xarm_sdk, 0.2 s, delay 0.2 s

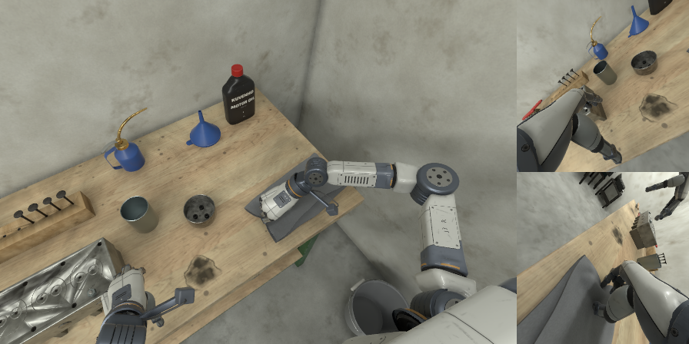R 468 -110 18, 32 0 -95, -10 99 -3, 18, tips 15 25 124, 16 71 124, 6 43 70, -10 40 62, -21 40 56. L 409 260 151, 0 0 -100, -100 0 0, 96, tips 15 12 123, 21 -106 124, 4 -106 125, -13 -107 122, -28 -104 102. Camera 202 118 790, 45 -30 -84, -55 -83 0
right.set_servo_cartesian([468.4, -110.2, 17.7, -178.1, 18.3, -173.6])
right.set_gripper_position(155)
right.move_thumb(14.9, 24.7, 123.5)
right.move_index(15.5, 71.1, 124.4)
right.move_middle(6.2, 43.2, 70.1)
right.move_ring(-10.2, 40.3, 61.8)
right.move_little(-21.0, 40.0, 55.7)
left.set_servo_cartesian([408.8, 260.0, 150.5, -180.0, 0.0, -90.0])
left.set_gripper_position(850)
left.move_thumb(15.0, 12.0, 123.1)
left.move_index(21.1, -105.7, 124.2)
left.move_middle(4.0, -106.2, 125.3)
left.move_ring(-12.6, -106.9, 121.5)
left.move_little(-28.2, -104.4, 102.2)

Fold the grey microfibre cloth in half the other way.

right.set_servo_cartesian([468.8, -120.0, 14.1, -177.8, 18.0, -173.5])
right.set_gripper_position(85)
right.move_thumb(15.1, 29.0, 123.5)
right.move_index(15.6, 65.1, 124.5)
right.move_middle(6.2, 43.2, 66.1)
right.move_ring(-10.1, 41.4, 58.2)
right.move_little(-21.0, 40.1, 53.0)
left.set_servo_cartesian([409.1, 259.7, 150.5, -180.0, 0.0, -90.0])
